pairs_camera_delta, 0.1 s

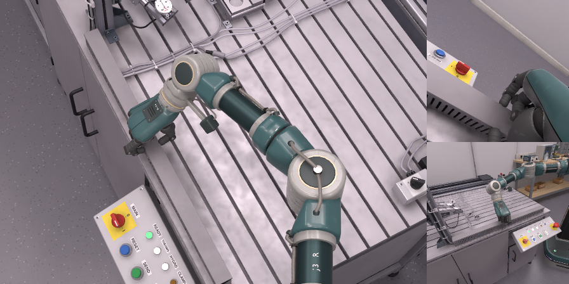R -129 13 1480, -5 48 87, -89 37 -25, 18, tips 16 23 106, 17 68 107, 6 45 64, -10 42 58, -22 41 52. Camera 1366, 6 -45 -89

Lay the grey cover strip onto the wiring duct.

position x=+1 y=+0 z=+0 rotation rx=+0.0 ry=+0.1 rz=+0.0 grip=-4 thumb thumb_x=+0 thumb_y=+2 thumb_z=-1 index index_x=+0 index_y=-4 index_z=-1 middle middle_x=+0 middle_y=+0 middle_z=+0 ring ring_x=+0 ring_y=-1 ring_z=+0 little little_x=+0 little_y=+0 little_z=+0
